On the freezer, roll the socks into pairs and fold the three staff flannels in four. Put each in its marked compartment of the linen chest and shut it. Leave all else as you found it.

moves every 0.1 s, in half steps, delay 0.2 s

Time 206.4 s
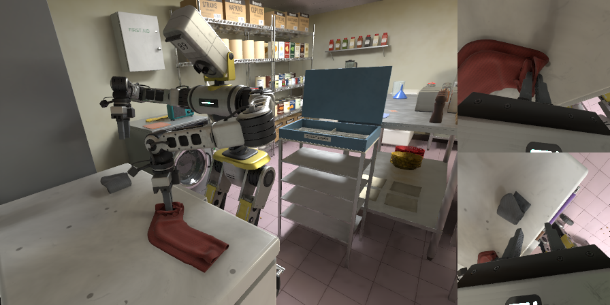C520 R385559480493598484496516599045e377521559 L445598403500600499492501600008e513531382

L502486487528492503500
L502488484528490506500
L502488484528486506500
L500490483527484508500
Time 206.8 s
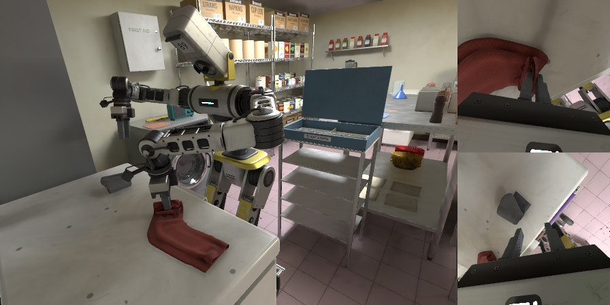C520 R385559480493598484496516599045e377521559 L445594400497598522487478597008e519533382

L500492480525484506500
L502492479525484506500
L503492480527484508500
L506496480527484508500
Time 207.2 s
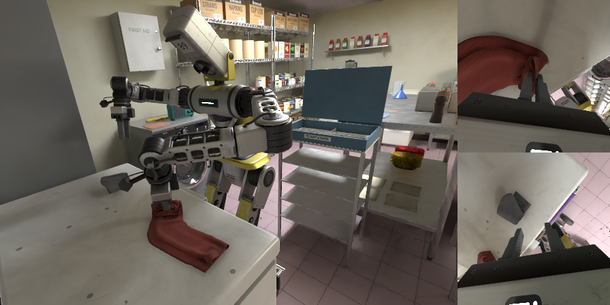C520 R385559480493598484496516599045e377521559 L445591396488590542478456587008e524536382

L506498480524482507500
L506502480522480509500
L506506480521480510500
L507512482520480512500
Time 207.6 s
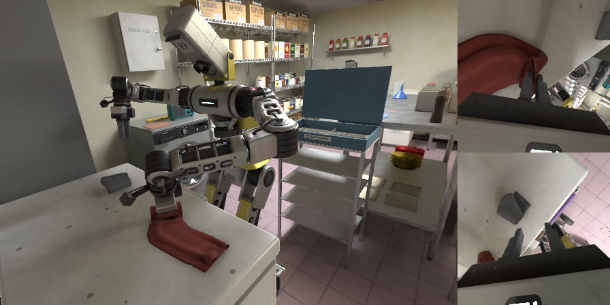C520 R385559480493598484496516599045e377521559 L446590392478581555471441576008e527539382

L509516480520480512500
L510518479522478512500e525516506
L510520479520480512500
L507518482514484509500
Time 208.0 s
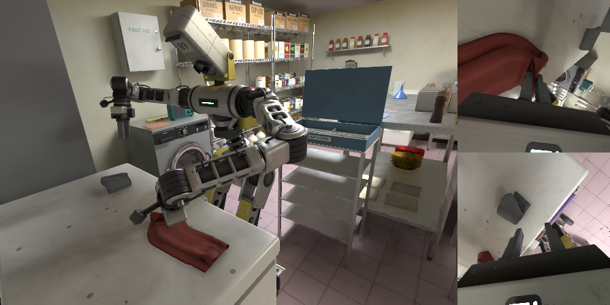C520 R385559480493598484496516599045e377520559 L448593387461568563466426558008e534544383

L503510489510490504500
hold
hold
hold
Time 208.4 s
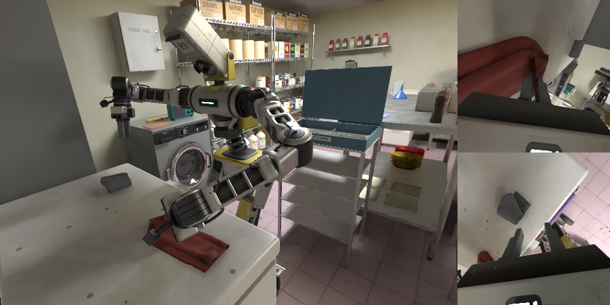C520 R385559480493598484496516599045e377520559 L450596384452559564465420548008e536546384

L496498504500500500503
L494496508500500500514
L496494507
L497492503500500500508
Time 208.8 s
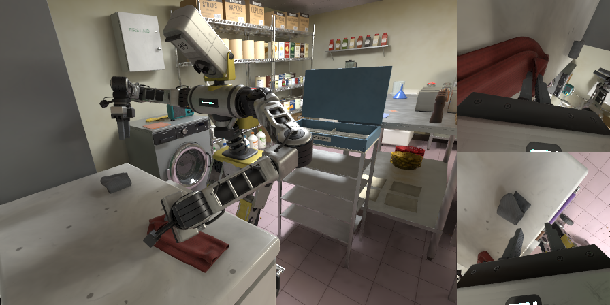C520 R385559480493598484496516599045e377520559 L449596384452559565464419547011e536546384

L500490500
L501490499
L504488496
L507486493
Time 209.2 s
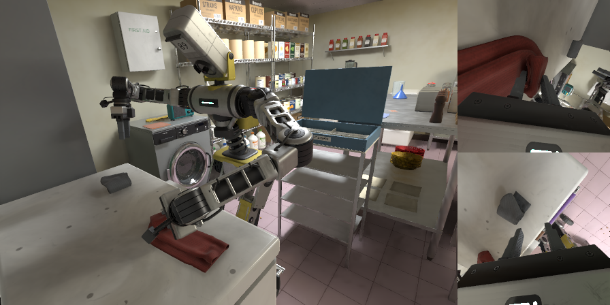C520 R385559480493598484496516599045e377520559 L449594385452559565464419547030e537546384

L512482486
L516478479
L519476473
L517476472
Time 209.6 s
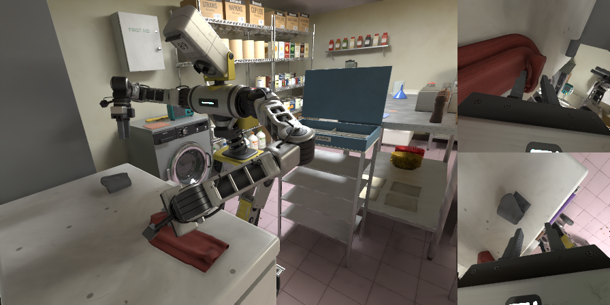C520 R385559480493598484496516599045e377520559 L450591384452559564464419547030e538545384

L512484480
hold
hold
hold
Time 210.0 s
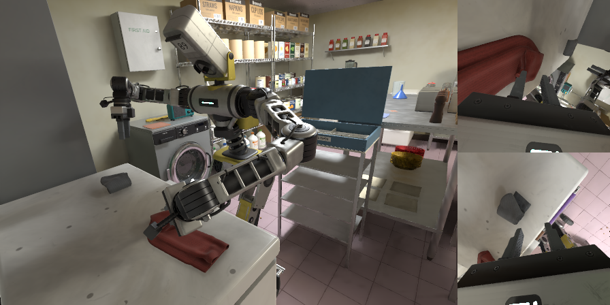C520 R385559480493598484496516599045e377520559 L454586378452559565465419547030e539543384

hold
L499498501496502499505
L496494504490504496506
L494488508483506491500
L493484513478508485505
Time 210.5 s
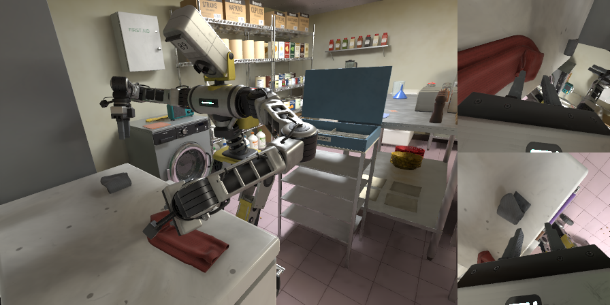C520 R385559480493598484496516599045e377520559 L453586379453562563464421550036e538542384

L491484511473510484500
L491488511473512484504e483472494
L491492511473512484500e480470494
L491494511473512484505
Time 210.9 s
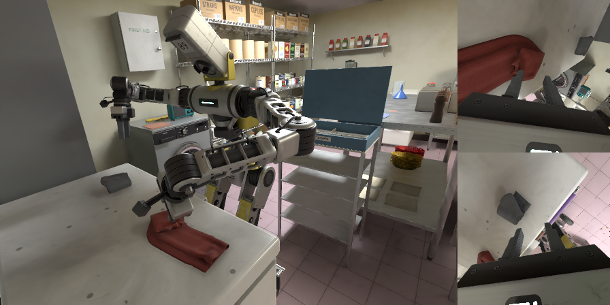C520 R385559480493598484496516599045e377520559 L452583381463575554461434564045e537538383

L493494513473510484500
L493496513472510485504
L493500513472512485500
L493500510472512483500
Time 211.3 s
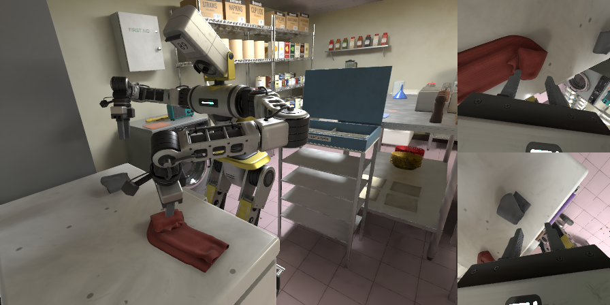C520 R385559480493598484496516599045e377520559 L450582383477589540460454579054e532533382

L491500511472510485500
L488502514472510488500
L490508518472510488500
L488512520471510487505
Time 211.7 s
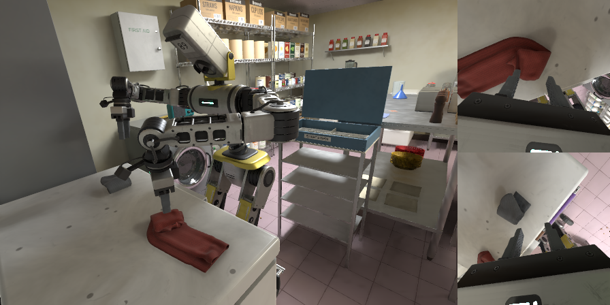C520 R385559480493598484496516599045e377520559 L448582386490597521463476590054e526529381

L488518522469510488500
L488522522470510490500
L491524517470510490497e460492505
L496528510472510491500e466494505
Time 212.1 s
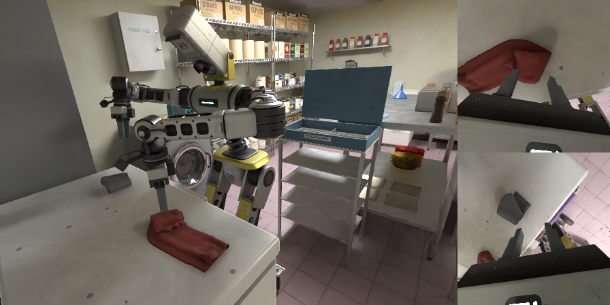C520 R385559480493598484496516599045e377520559 L446585390499600499469500595059e519527382

L499540504480506494500e476504504
R500500500 L499550501489502497500
L499544501494500497500
L499532501
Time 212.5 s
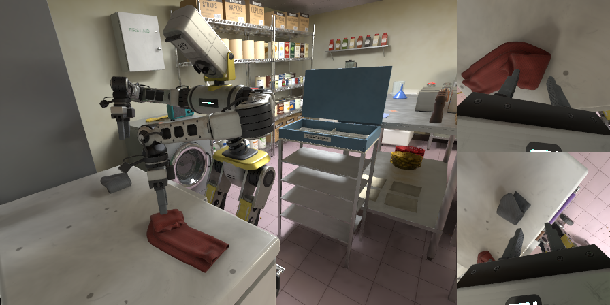C520 R385559480493598484496516599045e377521559 L445592392504598482475519595056e512526383

L500516500
hold
hold
hold
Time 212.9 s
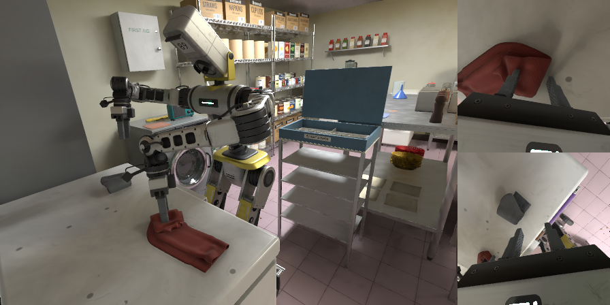C520 R385559480493598484496516599045e377521559 L445598392505598480475521595056e509530383

hold
L500500500
L500504500
L500506500
L500506500
L500506500
L500506500
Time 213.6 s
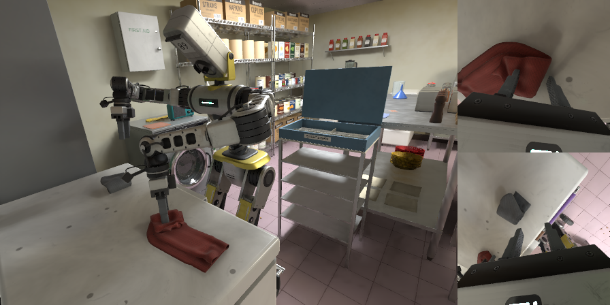C520 R385559480493598484496516599045e377521559 L445599392505598480475520595056e510530383

L500506500
L500506500
hold
hold
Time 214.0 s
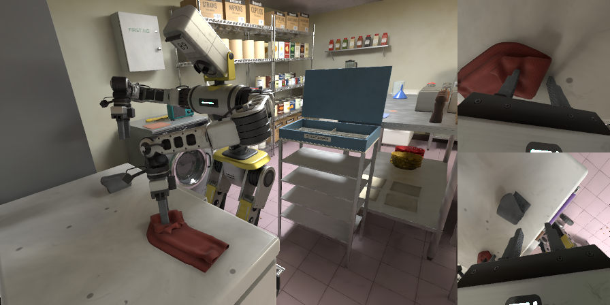C520 R385559480493598484496516599045e377521559 L445600392505598480475520595055e509530383

hold
L499506499500500500495
L500506497
L500506494497500500492
L502504493
L502504493500500500490
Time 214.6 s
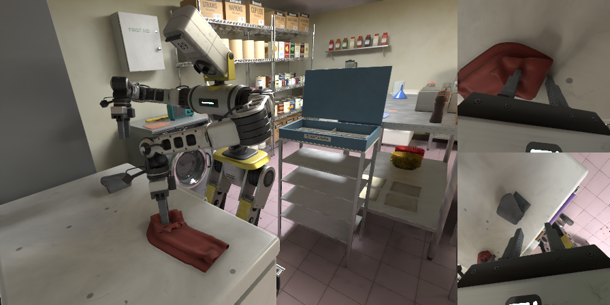C520 R385559481493598484496516599045e377521559 L445600392505598480475520595045e509531383

L503504492500500500490
L503504494500500500497
L503504494
L503504494500500500493
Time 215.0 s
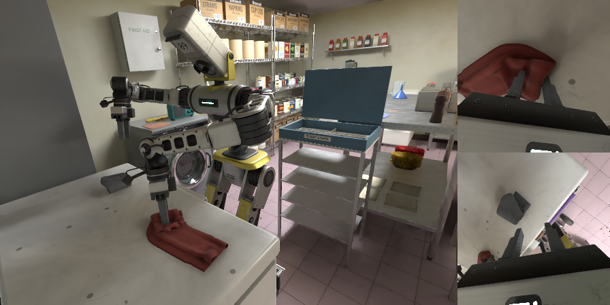C520 R385559480493598484496516599045e377521559 L445600391505598480475521595035e510531383

L503506494
L501506496500500500494
L503506494
L501506496501500499493
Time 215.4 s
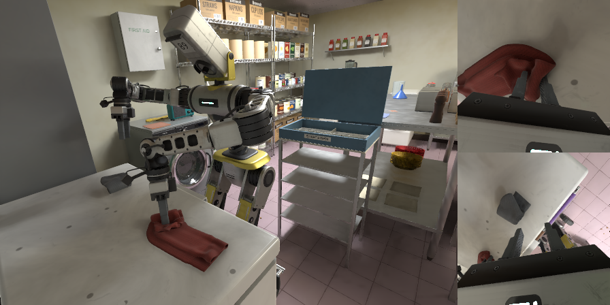C520 R385559480493598484496516599045e377521559 L445600390505598479475521594021e511530383

L503506494
L501506496503500500493
L501506496
L501506496
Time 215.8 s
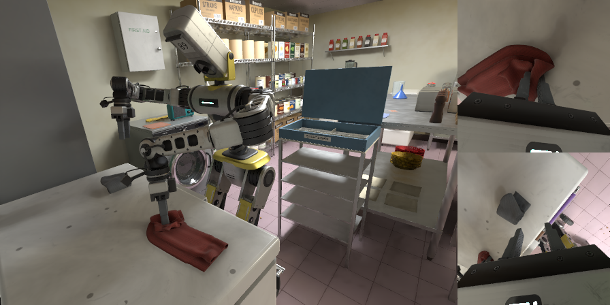C520 R385559481493598484496516599045e377521559 L445600389505598479475521594012e511530383

L503506494
L504506493500500500494
L504506493500500500494
L503504494500500500495
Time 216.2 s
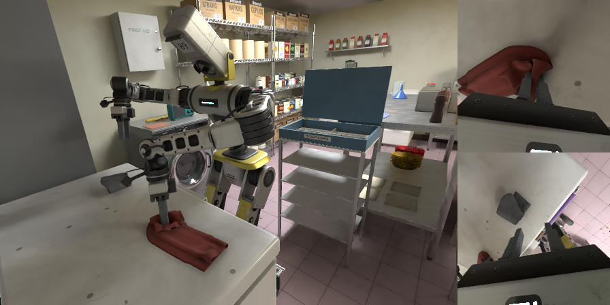C520 R385559481493598484496516599045e377521559 L446600388505598480475521595010e511530383

L501506496501500499495
L501506499501500499495
hold
hold
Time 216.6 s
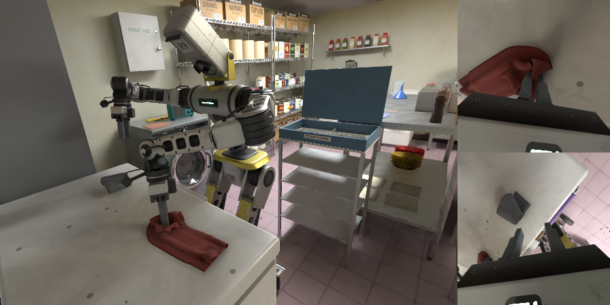C520 R385559481493598484496516599045e377521559 L446599387505598480475521595009e512530383

hold
L501500499504498501500
L503498497508496503500
L503492494517494506500
L504486493524492507500
L506480492528490509500
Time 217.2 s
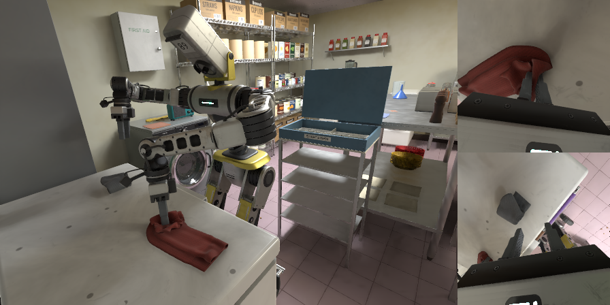C520 R385559480493598484496516599045e377521559 L446599387504598483474518595009e513530382

L506480492528490509500
L507480490527490510500
L507484490527490510500
L510486490527490510500
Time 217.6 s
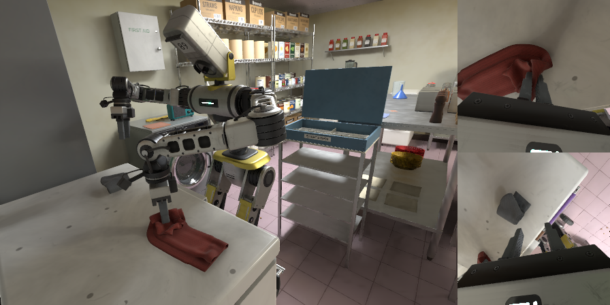C520 R385559480493598484496516599045e377521559 L447595385499600502467498594009e519531382

L511490492525488512500
L511490492522484512500
L513490490522482512500
L514490489521482513500
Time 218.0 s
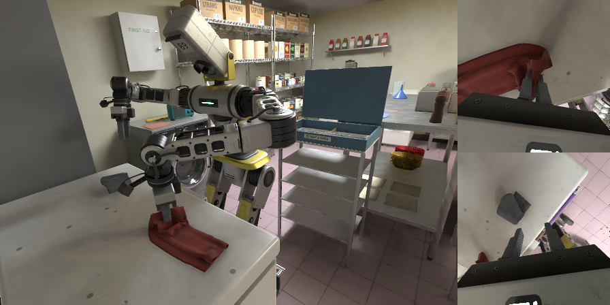C520 R385559480493598484496516599045e377521559 L449592383490597521460477589009e526533381

L514490486521482513500
L516494488521482513500
L514494486521482513500
L517496486521482513500
